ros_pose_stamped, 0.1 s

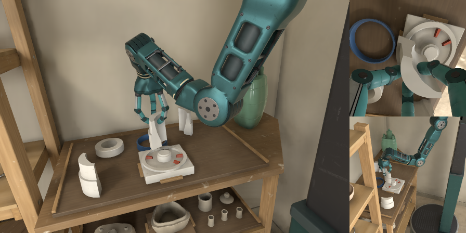R 455 171 163, -4 -2 -100, -94 34 3, 20, tips 0 -16 151, 21 12 152, -14 8 151. Base. Camera -229 316 449, 88 -28 -38, -33 -94 -5
pose: {position: {x: 0.4548, y: 0.1709, z: 0.1626}, orientation: {x: 0.574, y: -0.819, z: -0.001, w: 0.024}}
gripper: {position: 0.0204}
thumb: {thumb_x: 0.0000, thumb_y: -0.0156, thumb_z: 0.1506}
index: {index_x: 0.0210, index_y: 0.0121, index_z: 0.1524}
middle: {middle_x: -0.0136, middle_y: 0.0078, middle_z: 0.1510}
base: {forward: 0.0000, left: 0.0000, turn_left: 0.000}

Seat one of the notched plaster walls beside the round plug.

pose: {position: {x: 0.4395, y: 0.1947, z: 0.1575}, orientation: {x: 0.636, y: -0.771, z: -0.007, w: 0.031}}
gripper: {position: 0.0055}
thumb: {thumb_x: 0.0020, thumb_y: -0.0064, thumb_z: 0.1465}
index: {index_x: -0.0080, index_y: -0.0049, index_z: 0.1327}
middle: {middle_x: 0.0064, middle_y: 0.0078, middle_z: 0.1422}
